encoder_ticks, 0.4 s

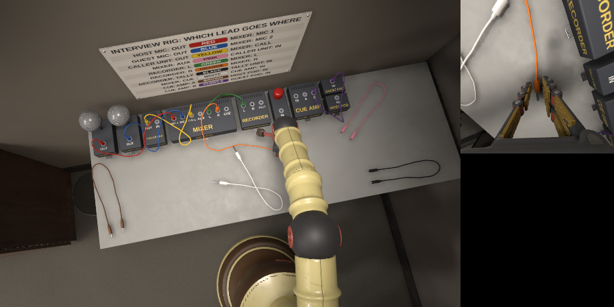R joints -8 15 59 62 -6 47 111, 630 61 32, -2 -8 -100, 99 -15 -1, 26. Torso joints 202. Base. Camera 327 219 1294, 21 3 -98, 11 -99 -1
1960,2214,2715,2750,1979,2578,3306,26,202,0,0,2048

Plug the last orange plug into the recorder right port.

1960,2223,2721,2748,1980,2562,3307,26,202,0,0,2048
